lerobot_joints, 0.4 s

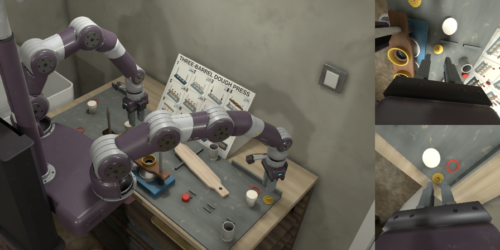R joints 32 67 15 44 0 55 7, 524 -483 98, -1 1 -100, 63 78 0, 22. L joints -14 23 43 83 0 31 -81, 441 90 141, -1 0 -100, 100 -9 -1, 35. Torso joints 777. Base. Camera -467 -836 1226, 61 45 -65, 62 -78 4
{"right_j1.pos": 32.4, "right_j2.pos": 66.9, "right_j3.pos": 14.7, "right_j4.pos": 43.6, "right_j5.pos": -0.1, "right_j6.pos": 55.3, "right_j7.pos": 6.6, "right_grip.pos": 23, "left_j1.pos": -14.4, "left_j2.pos": 23.3, "left_j3.pos": 42.7, "left_j4.pos": 82.7, "left_j5.pos": 0.2, "left_j6.pos": 31.5, "left_j7.pos": -80.7, "left_grip.pos": 37, "t1.pos": 776.6, "forward.pos": 0.0, "left.pos": 0.0, "turn_left.pos": 0.0}

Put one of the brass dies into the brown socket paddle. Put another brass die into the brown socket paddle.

{"right_j1.pos": 32.8, "right_j2.pos": 78.2, "right_j3.pos": 6.0, "right_j4.pos": 40.7, "right_j5.pos": 0.2, "right_j6.pos": 55.2, "right_j7.pos": 7.0, "right_grip.pos": 23, "left_j1.pos": -1.8, "left_j2.pos": 22.0, "left_j3.pos": 45.6, "left_j4.pos": 83.9, "left_j5.pos": -0.3, "left_j6.pos": 28.8, "left_j7.pos": -92.8, "left_grip.pos": 26, "t1.pos": 778.9, "forward.pos": 0.0, "left.pos": 0.0, "turn_left.pos": 0.0}
